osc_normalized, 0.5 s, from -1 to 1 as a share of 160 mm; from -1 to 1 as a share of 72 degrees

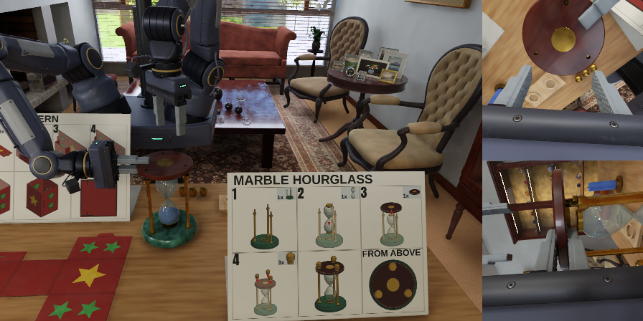R 475 100 204, -9 100 0, 0 0 -100, 12. L 456 164 303, 0 0 -100, -69 -72 0, 72. Base. Camera 1221 332 615, -89 0 -46, -2 100 3

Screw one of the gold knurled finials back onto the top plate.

[-0.003, -0.002, -0.036, 0.000, 0.000, 0.000, 1.00, 0.000, 0.000, 0.000, 0.000, 0.000, 0.000, -0.31, 0.000, 0.000, 0.000]
